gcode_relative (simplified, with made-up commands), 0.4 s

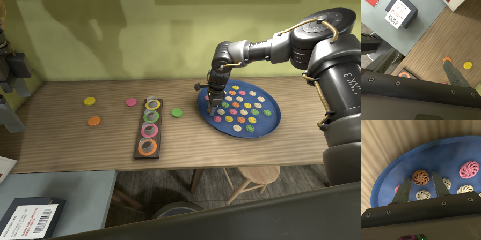R 581 -242 21, 0 0 -100, 99 -13 0, 48. L 383 305 327, -11 28 -95, 93 36 0, 110. Base. Head -9 52. Camera 125 -11 544, 61 -9 -78, -15 -99 0

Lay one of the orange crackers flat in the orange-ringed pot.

T1 G91 G1 X0.4 Y0.1 Z-2.9
